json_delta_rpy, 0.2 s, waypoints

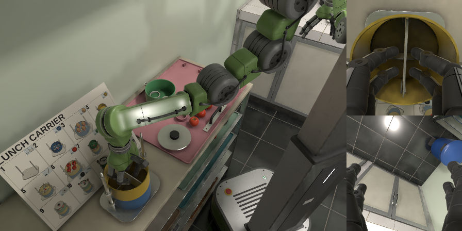R 409 -397 202, 0 0 -100, 42 91 0, 126, tips 18 -74 147, 18 74 147, -18 74 147, -18 -74 147. L 36 679 120, 0 0 -100, -57 82 0, 18, tips 18 17 146, 18 -16 147, -18 -16 146, -18 16 146. Base. Camera -436 709 859, 65 -26 -72, -37 -93 0

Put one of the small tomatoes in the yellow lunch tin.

{"right": {"position": {"x": 0.0, "y": -0.1, "z": -0.1}, "rotation": {"roll": 0.0, "pitch": 0.1, "yaw": 0.0}, "index": {"index_x": 0.0, "index_y": -0.1, "index_z": 0.0}, "middle": {"middle_x": 0.0, "middle_y": -0.1, "middle_z": 0.0}, "ring": {"ring_x": 0.0, "ring_y": 0.1, "ring_z": 0.0}}, "left": {"position": {"x": -0.6, "y": 0.3, "z": 1.2}, "grip": 0.16, "thumb": {"thumb_x": 0.0, "thumb_y": 0.2, "thumb_z": 0.0}, "index": {"index_x": 0.0, "index_y": -2.3, "index_z": 0.1}, "middle": {"middle_x": 0.0, "middle_y": -1.9, "middle_z": 0.0}, "ring": {"ring_x": 0.0, "ring_y": 2.2, "ring_z": 0.1}}, "base": {"forward": 0.2, "left": 0.0, "turn_left": 0.0}}
